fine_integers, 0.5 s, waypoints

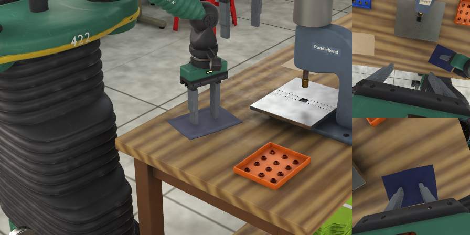R 436 197 799, -1 0 -100, -21 -98 0, 50. L 384 391 969, 0 0 -100, 0 -100 0, 110. Camera 1358 -740 1501, -65 59 -47, 69 73 -3
43622,19682,79919,-31227,3329,97,4998,38352,39134,96879,31395,4,-36,11000

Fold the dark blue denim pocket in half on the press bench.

43576,19704,79086,-31196,3316,55,4998,38325,39120,96900,31407,3,-16,11000
